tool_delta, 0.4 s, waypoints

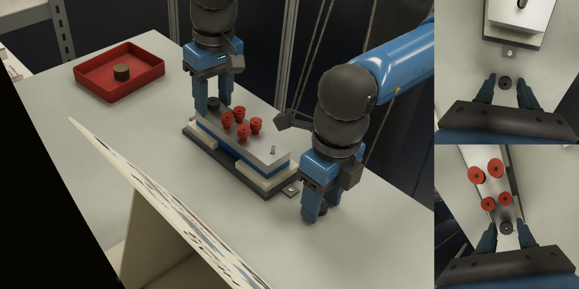R -3 533 707, 0 100 -1, -83 -1 -56, 42. L 173 592 512, 0 100 0, 76 0 65, 46. Base. Camera 608, 1 67 74, 100 -1 0

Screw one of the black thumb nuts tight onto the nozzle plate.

R499499500500501443500 B500500500
